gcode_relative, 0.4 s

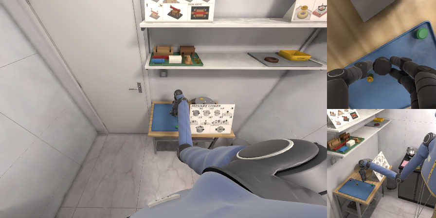R 802 -517 94, 2 -1 -100, -49 87 -2, 35, tips 0 -30 176, 15 28 178, -15 28 178. Base. Head -26 44. Camera 131 -42 951, 64 -31 -70, -44 -90 0

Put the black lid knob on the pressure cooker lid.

G91 G1 X15.5 Y-46.2 Z72.7 A-3.8 B-6.6 C2.5 S20.2
M100 (thumb) 0.0 2.7 -1.4
M100 (index) 0.0 -1.8 -0.9
M100 (middle) 0.0 -2.8 -0.7
